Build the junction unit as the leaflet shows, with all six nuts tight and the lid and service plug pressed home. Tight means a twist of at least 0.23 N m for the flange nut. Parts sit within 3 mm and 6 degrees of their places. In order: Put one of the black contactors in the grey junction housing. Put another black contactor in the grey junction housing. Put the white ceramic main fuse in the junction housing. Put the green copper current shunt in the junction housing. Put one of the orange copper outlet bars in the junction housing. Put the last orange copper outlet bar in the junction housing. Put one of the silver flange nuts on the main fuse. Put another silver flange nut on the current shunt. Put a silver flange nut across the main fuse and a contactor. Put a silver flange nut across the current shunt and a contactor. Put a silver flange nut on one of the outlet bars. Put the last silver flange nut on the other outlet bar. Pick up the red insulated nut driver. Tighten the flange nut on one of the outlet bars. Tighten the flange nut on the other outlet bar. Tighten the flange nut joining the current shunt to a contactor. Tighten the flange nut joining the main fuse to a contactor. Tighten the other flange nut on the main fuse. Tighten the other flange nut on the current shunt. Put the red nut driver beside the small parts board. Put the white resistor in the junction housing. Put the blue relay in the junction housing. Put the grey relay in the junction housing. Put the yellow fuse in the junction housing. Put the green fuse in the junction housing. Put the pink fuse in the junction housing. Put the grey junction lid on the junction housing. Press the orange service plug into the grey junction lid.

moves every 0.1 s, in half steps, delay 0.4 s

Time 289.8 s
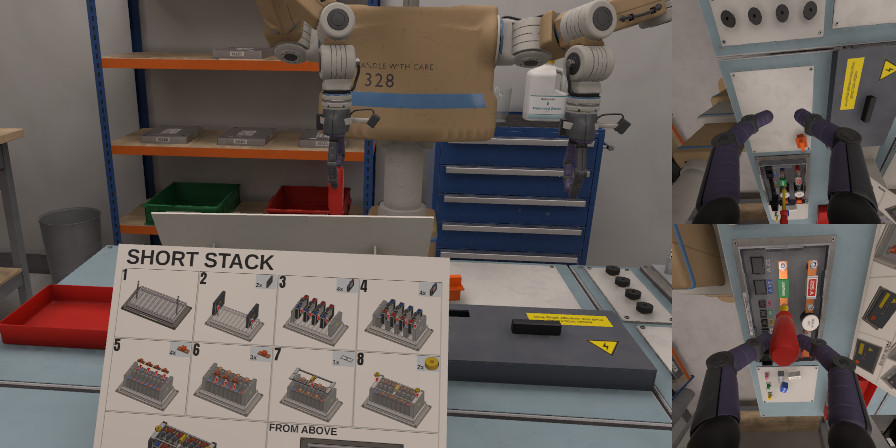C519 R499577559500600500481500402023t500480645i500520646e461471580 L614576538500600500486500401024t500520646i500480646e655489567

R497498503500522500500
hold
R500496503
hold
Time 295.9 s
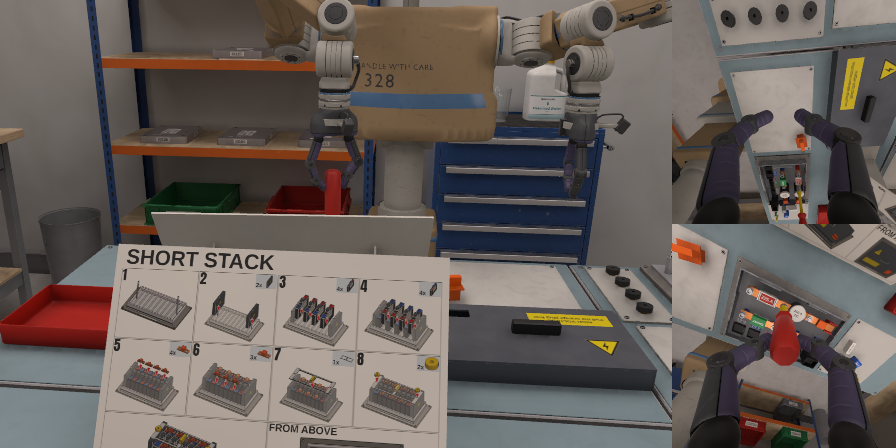C519 R498575543499600500404499471023t500481645i500520646e463475577 L614576538500600500486500401024t500520646i500480646e655489567

R497502503500592500500t500515495i500475490
R499502502500612500500t500514495i500477491
R497500503500614500500t500513495i500480492
R497500503500616500500t500512496i500482493
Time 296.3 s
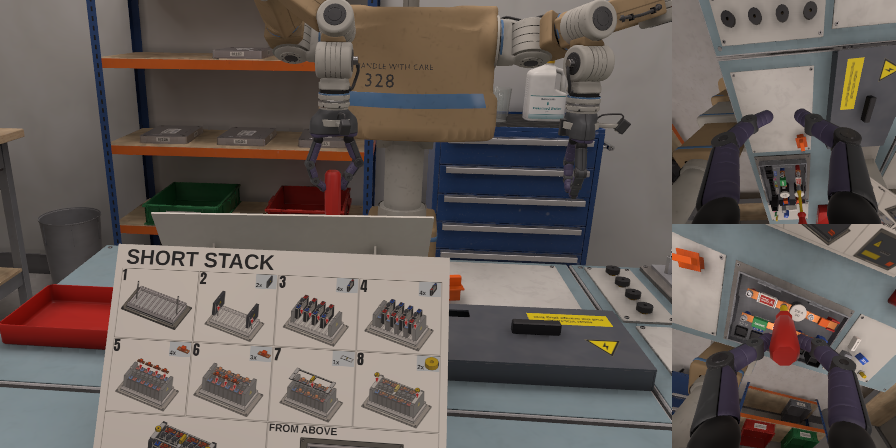C519 R498576543499600500400499490023t500480645i500520646e462477576 L614576538500600500486500401024t500520646i500480646e655489567

R497498503500616500500t500511496i500483494
R497498503502614501500
R497498503502614501500t500510497i500484495
R499498504500614500500
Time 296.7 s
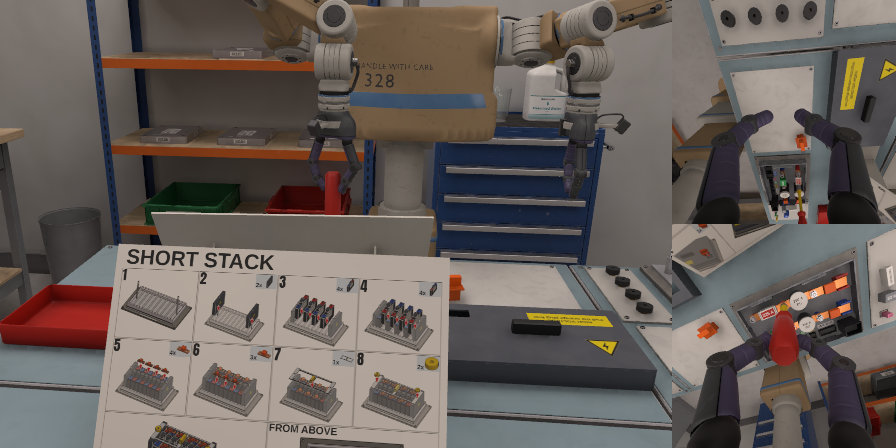C519 R497576543500600500427500569024t500480645i500520646e459482574 L614576538500600500486500401024t500520646i500480646e655489567

R499498504499616502500i500485495e498510496
R497498503500616500500t500509497e504502498
R497498503500616500500t500508498i500487496e501502498
R499498504500616500500t500507498i500488496e500502500
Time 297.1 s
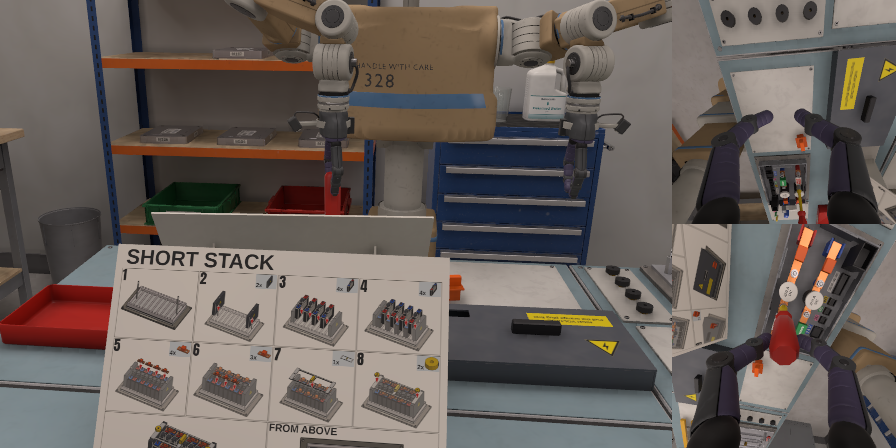C519 R497576543500600501503499600024t500479646i500520646e456487573 L614576538500600500486500401024t500520646i500480646e655489567

R499498504500616500500i500489497e501502498
R496498505500614500500t500507498i500490497e500502500
R497498503500616500500t500506498
R499498504500614500500i500491497e500500500
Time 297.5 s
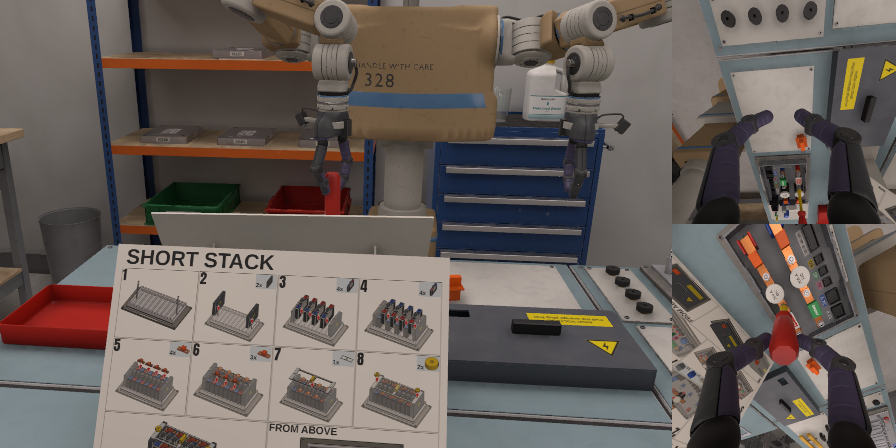C519 R497576543500600501571499570025t500479646i500520647e456487573 L614576538500600500486500401024t500520646i500480646e655489567

R497498503500614500500t500505498
R497498503500614500500i500492497e503498500
R499498504498616499500
R499498504498614499500t500508498i500489497e503500500
